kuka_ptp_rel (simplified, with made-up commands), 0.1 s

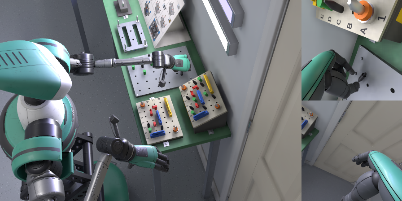R joints 101 84 -71 144 -100 87 -120, 350 -225 341, 0 0 -100, 100 0 0, 96, tips 15 -12 123, 21 106 124, 4 106 125, -13 107 122, -28 104 102. L joints 22 29 -15 86 5 -61 -4, 579 370 35, 9 49 -87, -98 19 0, 9, tips 15 -30 124, 15 -64 126, 7 -43 74, -10 -41 66, -21 -39 59. Torso joints 333. Base. Camera 336 -831 1652, 4 55 -84, 99 -14 -4

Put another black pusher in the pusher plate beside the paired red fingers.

L: PTP_REL {A1 -0.07, A2 -0.16, A3 -0.09, A4 -0.76, A5 -0.21, A6 0.79, A7 0.10}
L: GRIP(9.2)
